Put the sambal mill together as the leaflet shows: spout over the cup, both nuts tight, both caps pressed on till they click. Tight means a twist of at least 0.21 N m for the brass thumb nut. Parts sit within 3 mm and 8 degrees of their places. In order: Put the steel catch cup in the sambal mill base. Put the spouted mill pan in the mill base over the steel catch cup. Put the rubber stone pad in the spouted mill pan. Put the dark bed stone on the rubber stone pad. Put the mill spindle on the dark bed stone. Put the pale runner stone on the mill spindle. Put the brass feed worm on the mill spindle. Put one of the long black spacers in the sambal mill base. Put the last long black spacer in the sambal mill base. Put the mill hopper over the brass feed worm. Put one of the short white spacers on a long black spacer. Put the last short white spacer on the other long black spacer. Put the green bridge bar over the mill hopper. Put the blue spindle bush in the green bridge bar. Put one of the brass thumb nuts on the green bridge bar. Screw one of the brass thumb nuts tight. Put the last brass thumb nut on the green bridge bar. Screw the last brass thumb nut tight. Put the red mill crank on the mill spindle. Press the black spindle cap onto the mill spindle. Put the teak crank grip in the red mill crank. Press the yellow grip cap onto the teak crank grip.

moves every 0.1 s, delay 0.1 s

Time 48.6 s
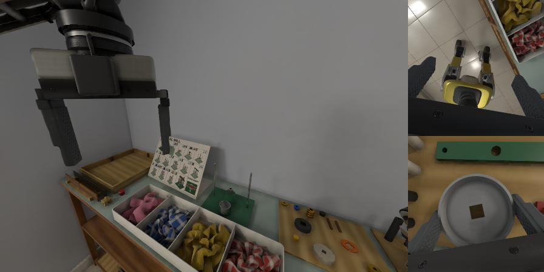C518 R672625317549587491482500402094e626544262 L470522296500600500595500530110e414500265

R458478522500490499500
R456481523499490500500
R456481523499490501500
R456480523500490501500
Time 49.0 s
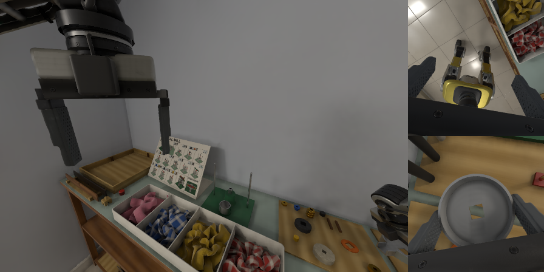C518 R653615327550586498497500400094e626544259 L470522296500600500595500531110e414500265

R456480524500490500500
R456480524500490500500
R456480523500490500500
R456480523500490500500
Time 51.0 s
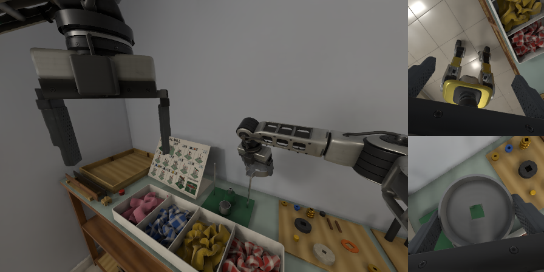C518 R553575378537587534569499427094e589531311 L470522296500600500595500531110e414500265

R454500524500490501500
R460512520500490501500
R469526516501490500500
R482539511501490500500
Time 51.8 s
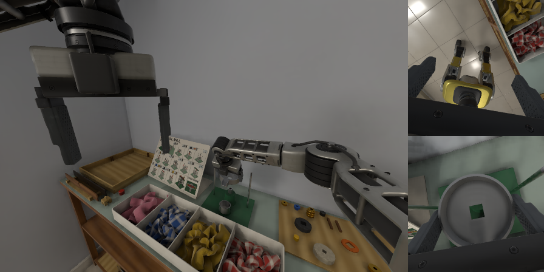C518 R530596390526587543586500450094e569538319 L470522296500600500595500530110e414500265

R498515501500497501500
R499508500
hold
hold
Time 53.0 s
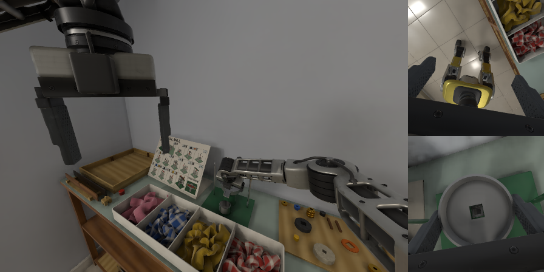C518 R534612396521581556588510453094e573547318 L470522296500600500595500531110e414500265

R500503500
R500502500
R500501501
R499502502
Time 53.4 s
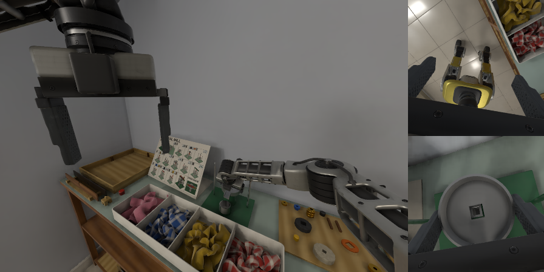C518 R534613396521580556588510453094e573548318 L470522296500600500595500531110e414500265

R499502503
R499502503499501500500
R499500503496500499500
R499500503492500497500
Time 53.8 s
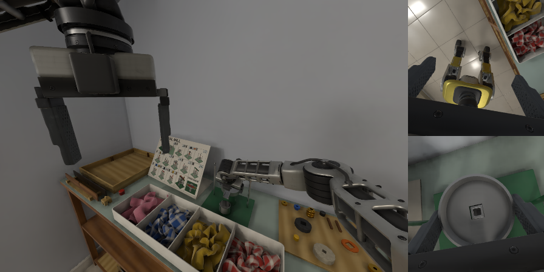C518 R533614396521582554588508452094e571548319 L470522296500600500595500530110e414500265

R500500503492500497500
R500500502494499498500
R500501501
R500501500500500500500
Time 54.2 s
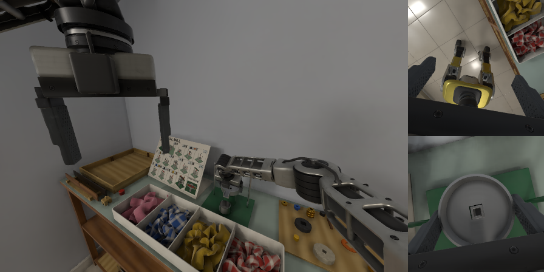C518 R533615397524586544588500452094e566549320 L470522296500600500595500530110e414500265

R500501500
hold
hold
R501505500
R501510500
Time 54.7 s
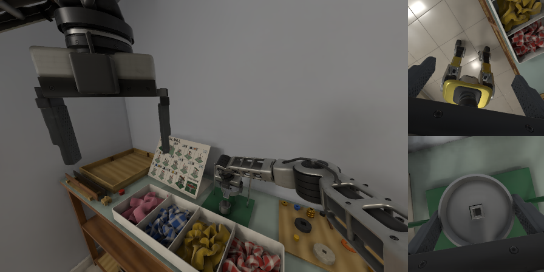C518 R533615396524586544588500452094e566549320 L470522296500600500595500530110e414500265

R500510500
R500508500
R500507500
R500505500
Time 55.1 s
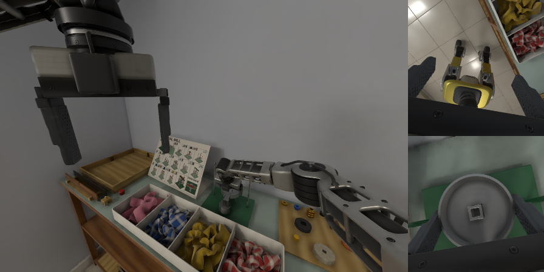C518 R534619396524586544588500452094e565551319 L470522296500600500595500530110e414500265

hold
R500502500
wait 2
R500502500500500500515
hold
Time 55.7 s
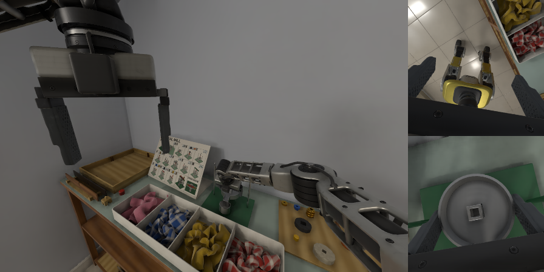C518 R533620397524586544588500452094e565551320 L470522296500600500595500530110e414500265

hold
hold
R499493500
R499482500
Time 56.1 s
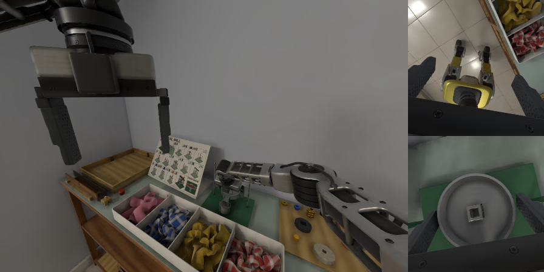C518 R534621396524586544588500452109e565552319 L470522296500600500595500531110e414500265

R500469500499500500500
R500459499498500501500
R500452499497500502500
R500450499496500502500
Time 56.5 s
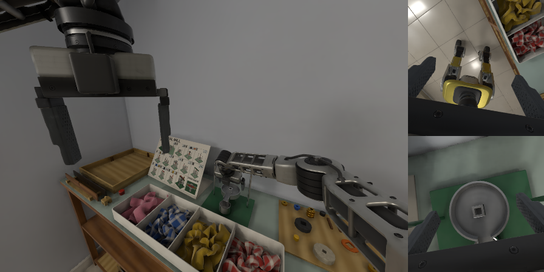C518 R533608396524587543588500452109e567546320 L470522296500600500595500531110e414500265

R500450500495500502500
R500449501495501502500
R503452498496501502460
R508458494496500502460
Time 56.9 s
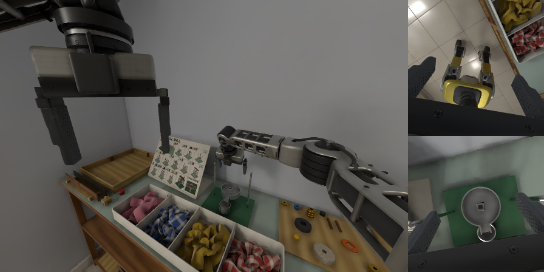C518 R533585396521590537588500452109e567536319 L470522296500600500595500530110e414500265

R521472488496500502465
R536490482496500503500
R545502477496500503500
R546505476496500502500
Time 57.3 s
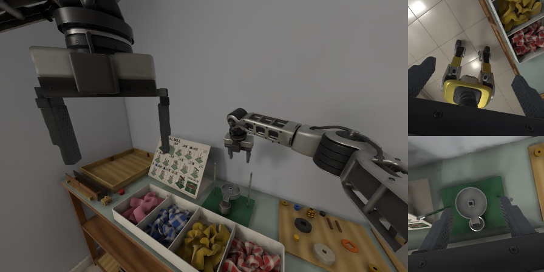C518 R543573391517593532588500452066e576531317 L470522296500600500595500530110e414500265

R545505475495500502500e542501477
R545505475495501502500
R546508475496501502500
R544515476496500503500
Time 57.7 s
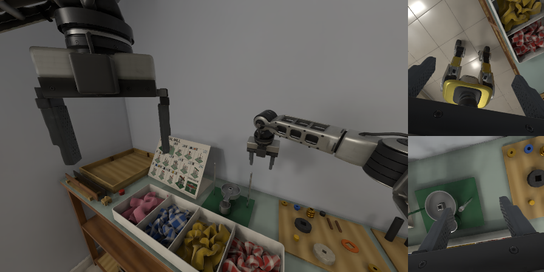C518 R563575380514595526588500452066e596532307 L470522296500600500595500530110e414500265

R542521478495500503500
R540525478495500502500
R538528478495500502500
R538528479496500502500
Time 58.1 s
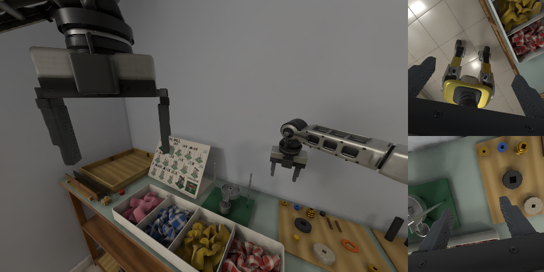C518 R582584370511597520588500452066e609537295 L470522296500600500595500530110e414500265

R539527479496501502500
R540527478496501502500
R540527478496500502500
R540527478496500502500
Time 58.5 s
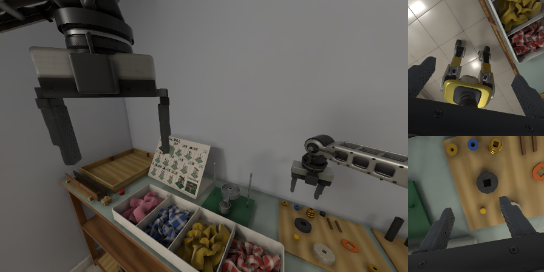C518 R599596361507599513587500451066e617540285 L470522296500600500595500531110e414500265

R540528478496500503500
R539528479496500503500
R538527479496500502500
R537525479496500501500
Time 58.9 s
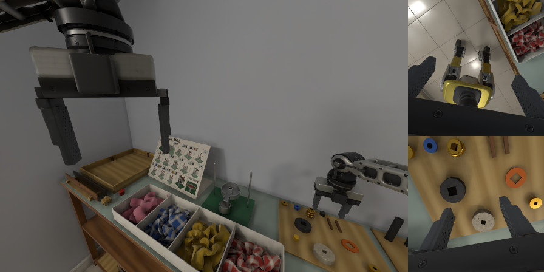C518 R617608351503600507587501451066e621542276 L470522296500600500595500530110e414500265

R532522482496500502500
R525517486
R518513490498500501500
R513509493
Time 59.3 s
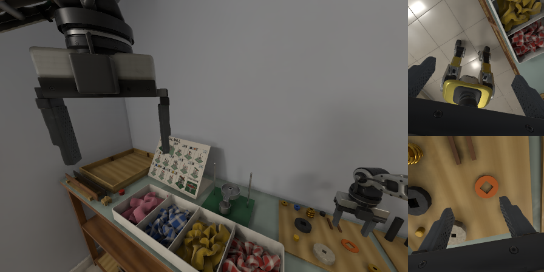C518 R631618343501600502587501451066e622543274 L470522296500600500595500530110e414500265

R508506496
hold
R501500500
hold
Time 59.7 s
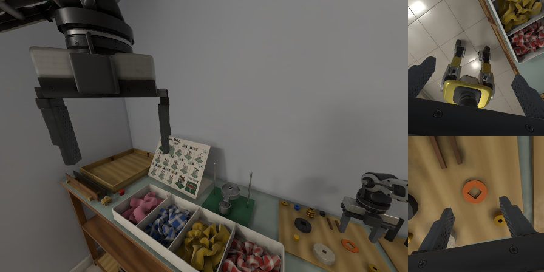C518 R635621341500600501587500451066e622543274 L470522296500600500595500531110e414500265

hold
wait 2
R499500500
hold
hold
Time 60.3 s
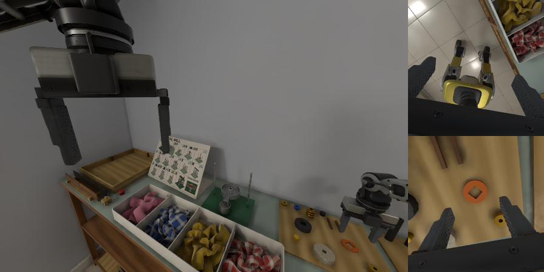C518 R635621341500600501587500451066e622543274 L470522296500600500595500530110e414500265

hold
R501507501499504500500
R501513502499508500500
R501518502500511500500
R501521501500512500500
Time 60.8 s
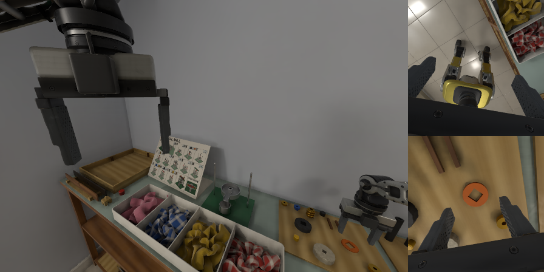C518 R636625342500600500583500444066e622544276 L470522296500600500595500530110e414500265

R500519501500511500500
R500515501500509500500
R500512500500506500500
R500510500500503500500
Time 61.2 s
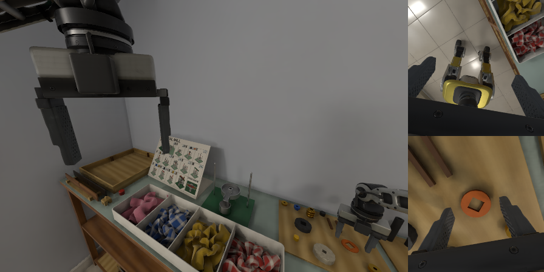C518 R636633342500600500573500432066e620546279 L470522296500600500595500530110e414500265

R500508500500501500500
R500506500
R500504500
hold
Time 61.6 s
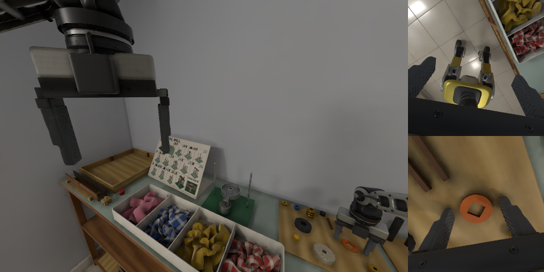C518 R636636342500600500572500431066e619547281 L470522296500600500595500530110e414500265

hold
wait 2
R500500500500500500460
R500500500500500500460
R500500500500500500460
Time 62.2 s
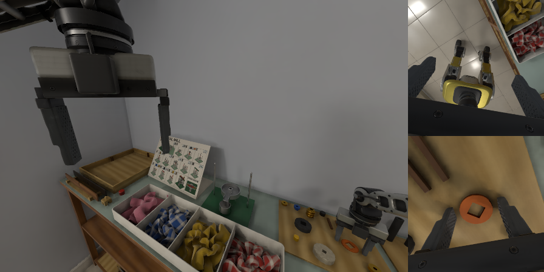C518 R636636342500600500572500431046e619547281 L470522296500600500595500531110e414500265

R500500500500500500490
R500499500500500500490
R500490500500500500490
R499479501
R492469504500496500500
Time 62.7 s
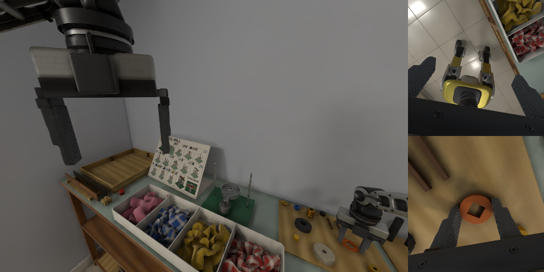C518 R636634342500600500572500431044e619546280 L470522296500600500595500530110e414500265

R483463507500492500500
R475462510500490500500
R468463512500489500500
R465464513499489500500
